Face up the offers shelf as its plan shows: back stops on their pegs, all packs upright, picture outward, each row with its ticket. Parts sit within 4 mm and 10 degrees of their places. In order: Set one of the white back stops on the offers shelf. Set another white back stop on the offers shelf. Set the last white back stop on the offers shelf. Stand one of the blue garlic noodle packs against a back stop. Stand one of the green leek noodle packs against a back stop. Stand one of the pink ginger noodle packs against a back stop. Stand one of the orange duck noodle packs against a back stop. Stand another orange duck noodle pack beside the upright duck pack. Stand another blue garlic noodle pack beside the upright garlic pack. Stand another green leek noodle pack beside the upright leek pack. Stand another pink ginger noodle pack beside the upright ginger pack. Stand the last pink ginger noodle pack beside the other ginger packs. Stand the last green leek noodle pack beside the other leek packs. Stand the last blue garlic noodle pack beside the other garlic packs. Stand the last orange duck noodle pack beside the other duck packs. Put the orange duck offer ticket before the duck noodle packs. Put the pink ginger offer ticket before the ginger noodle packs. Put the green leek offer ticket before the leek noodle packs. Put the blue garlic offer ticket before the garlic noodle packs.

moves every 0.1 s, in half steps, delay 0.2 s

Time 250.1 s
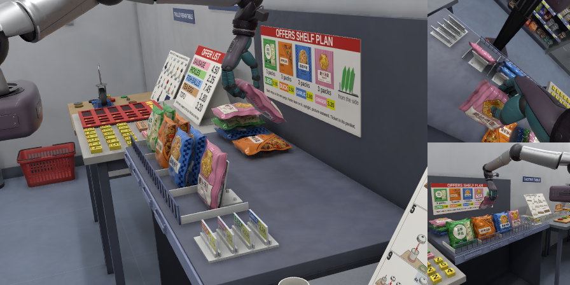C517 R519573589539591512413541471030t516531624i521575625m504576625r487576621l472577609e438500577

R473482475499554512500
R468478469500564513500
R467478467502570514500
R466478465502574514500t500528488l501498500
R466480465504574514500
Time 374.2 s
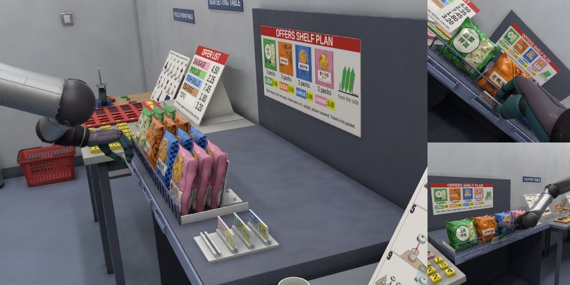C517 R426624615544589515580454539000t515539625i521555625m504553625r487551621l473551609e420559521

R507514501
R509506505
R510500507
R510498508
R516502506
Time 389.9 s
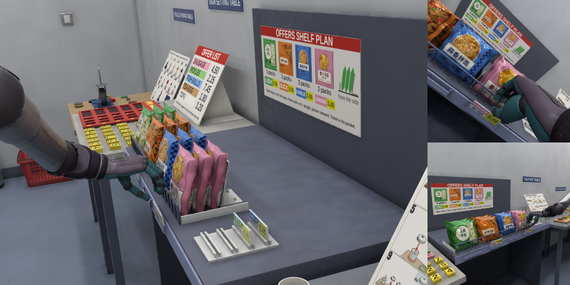C517 R454620538543589516581454536015t515531624i521561626m504562625r487563622l472564609e413538443

R487490453
R509480425500504504500e465448448
R546472408499504507500e463426449
R580470401500506509500e466414454
R601470403497506508500e471420467
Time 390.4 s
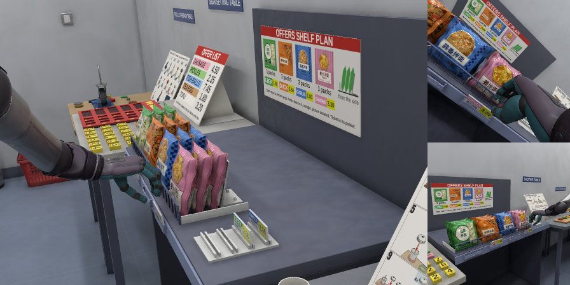C517 R456617528542590515582456535016t515531624i521562626m504562625r487563622l472564609e409531436

R611472407499506507500
R617476411499506507500
R622480417499506507500
R623484423499506507500
R616490436499506507500
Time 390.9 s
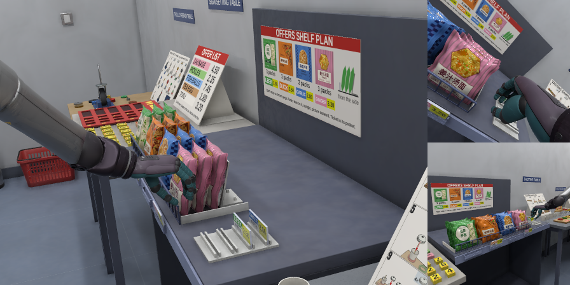C517 R479612508537592512586461532016t515531624i521562626m504562625r487563622l472564609e405517432

R605496445
R587504460499504503500
R572510471499502503500
R552514483
R534516493
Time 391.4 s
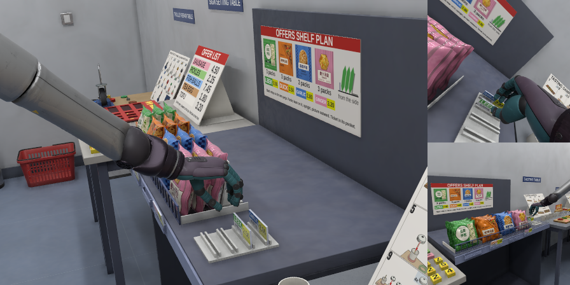C517 R501613497533594511589465530016t515531624i521562626m504562625r487563622l472564609e410515437

hold
R505504502
hold
hold
R500516500e498528496
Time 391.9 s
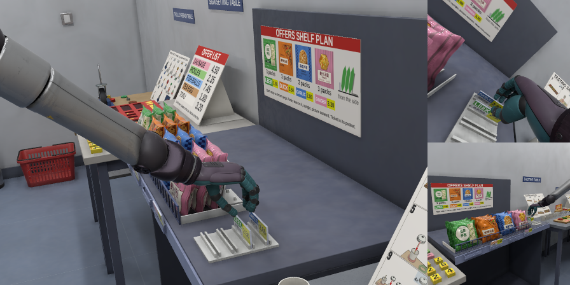C517 R505615496533594510589466530016t515531624i521562626m504562625r487563622l472564609e412518439

R502532499e497544495
R502542499502500499500
R502538499
R498532501
R497526499
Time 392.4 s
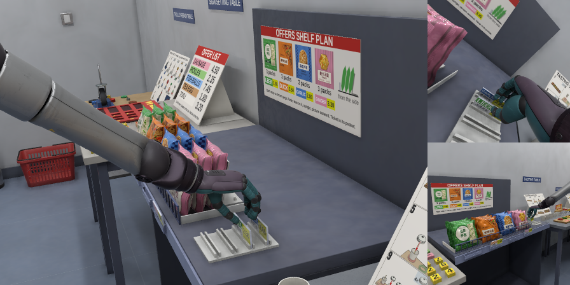C517 R506621496533594511589465530016t515531624i521562626m504562625r487563622l472564609e411526438

hold
hold
R498500501
hold
hold
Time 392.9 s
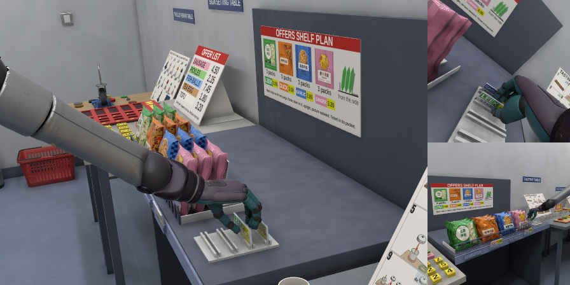C517 R506624495533594511589465530016t515531624i521562626m504562625r487563622l472564609e410530438

Rt500505500i500494500m500495500r500495500l500495500
hold
Rt500505500i500493500m500495500r500495500l500495500
Rt500505500i500493500m500494500r500495500l500495500
Rt500505500i500494500m500495500r500495500l500495500
Rt499500500m500494500r500494500l500495500
R498492501t500505498i499495498m500500499r500493500l500493500
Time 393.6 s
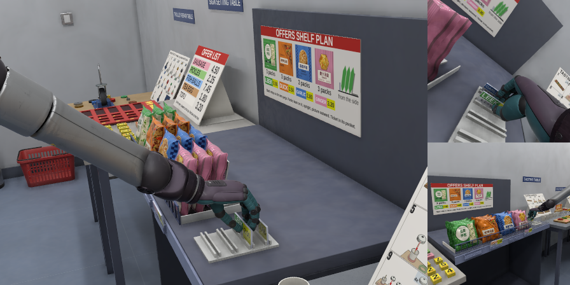C517 R506624496533594511589465530003t515537625i521555627m504555626r487556622l472557609e410530438

R498480501t501510497i499494498m500500499r500499499
R496464500t502516494i499494497m500499498r500498499
R493450499i500495498r501497499
R490448498t501514495i500493497m500497499r501498499
R490454498i499491497r501498499
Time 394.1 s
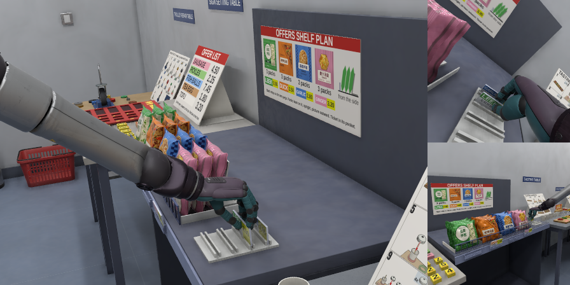C517 R506621495533594511589465530000t515538624i521553626m504553625r487553622l472550609e410525437

R493466499t500512496
Ri499491497r500499500
hold
hold
hold
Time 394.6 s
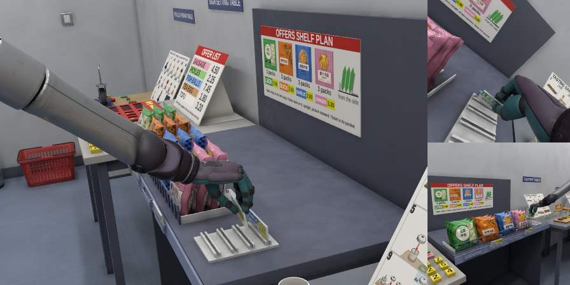C517 R505614495533594511589465529000t516538624i521553626m504552625r488552622l472550609e410518437

R464496499
R428494496499498498500
R382494493500498496500
R355492492500496496500e418498428
R336494494500496496500e406504425
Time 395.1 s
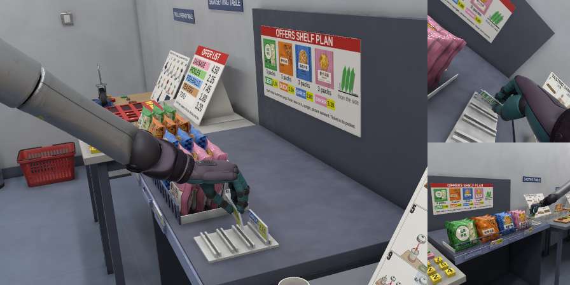C517 R498613495534594511589465530000t516538624i521553626m504552625r487552622l472550609e405517432

R331494501500496496500
R334496528500496496500
R348496561500496496500e459520473
R377498601500496496500e512538508
R404500630e555554534
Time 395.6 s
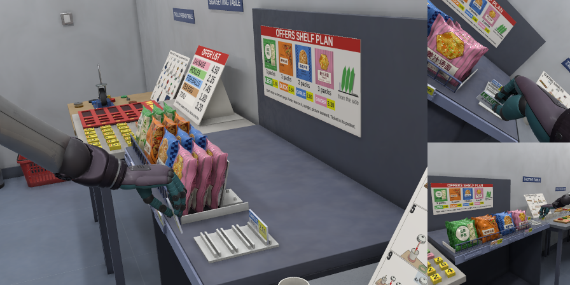C517 R465612495537592512586461532000t516538624i521552626m504552625r487552622l472550609e388518420

R426502651501498497500e590568562
R437500659499498498500e602582583
R440502662499498498500i499492497r500498499e604592602
R440502662499498498500e597602618
R441502664499498498500e588606633
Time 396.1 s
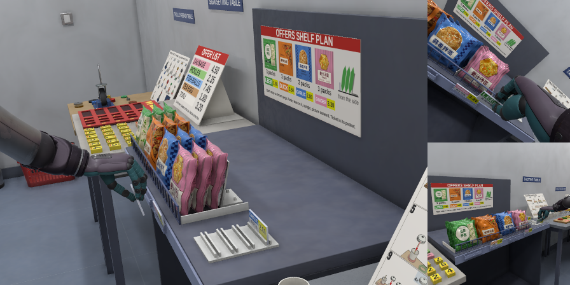C517 R446612524539591513585459533000t516538624i521552626m504552625r487552622l472550609e404533432

R441504664499498498500e579602651
R443502663501498497500e578572673
R444502660500498496500
R444500660e550546690
R444500660500498496500e534534693
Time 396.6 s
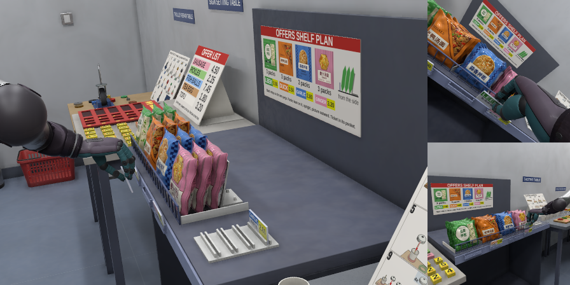C517 R435612558540591513584458535000t516538624i521553626m504552625r487551622l472550609e422551464

R444500660
R442502661501496497500
R442500661e477534669
R441502659501496497500e468514673
R442500661e460494675
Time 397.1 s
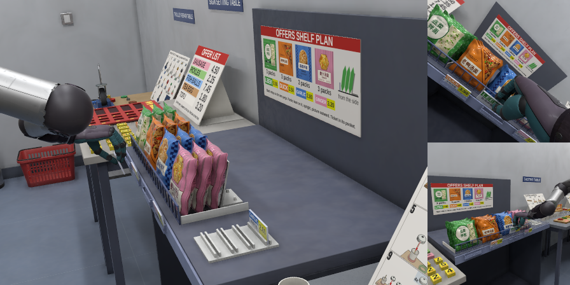C517 R424613593542590513582456536000t516538624i521553626m504552625r487551622l472550609e425559504

R445500662501498497500e447488667
R450502660501498497500e434494652
R460508653e425500634
R477518641e423502615
R493526629e425490605
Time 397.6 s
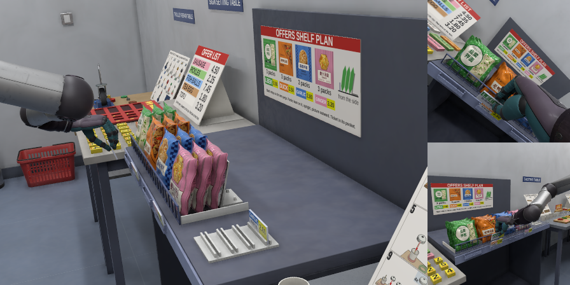C517 R413614627544589513581455537000t516538624i521553626m504552625r487551622l472550609e413558538

R505530610502498499500e432480591
R511528590
R512528559
R512526530e470498529
R509518509t499512496i499493497
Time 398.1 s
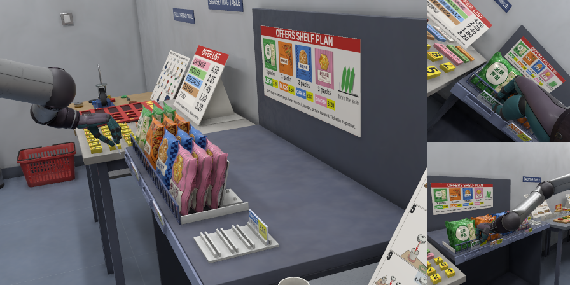C517 R411620652544589513581455538000t516538624i521553626m504552625r487551622l472550609e399556556

hold
hold
R501498497
hold
hold
